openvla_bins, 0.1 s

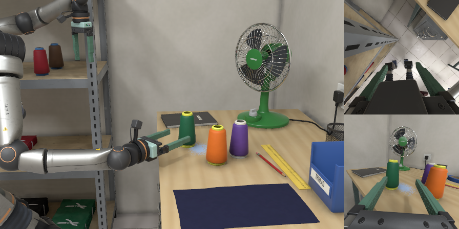R 14 69 1189, 72 -24 65, 69 21 -69, 80. L -343 -221 1444, 0 95 30, 74 20 -64, 80. Camera 495, 0 -95 -30

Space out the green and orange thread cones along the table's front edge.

129 131 117 128 131 129 255 128 128 128 128 128 128 255
